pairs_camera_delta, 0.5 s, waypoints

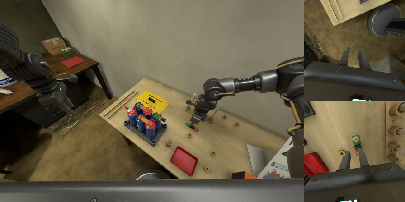R 271 141 667, -1 65 76, 61 -60 52, 24. L -373 33 461, 0 65 76, 36 71 -61, 27. Base. Camera 675, 0 -65 -76

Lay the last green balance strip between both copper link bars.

R: position x=+17 y=+8 z=+12 rotation rx=+0.2 ry=-0.6 rz=-1.3 | L: position x=-1 y=+0 z=+0 | base forward=+0 left=+0 turn_left=+0.1
